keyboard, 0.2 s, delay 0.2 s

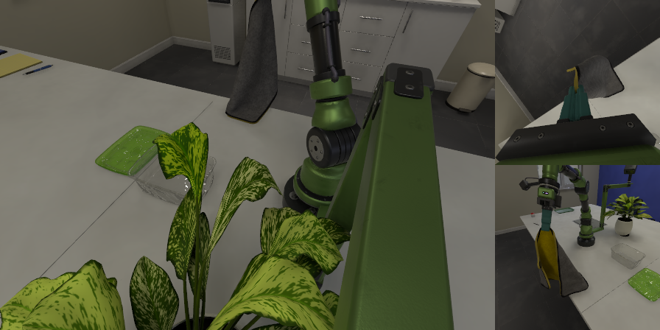R 50 175 918, -4 93 37, 59 32 -74, 3. Camera 548, 0 71 70, 100 0 0

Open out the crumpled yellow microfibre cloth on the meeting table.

> f52 w3 k6 q6 l3 x2
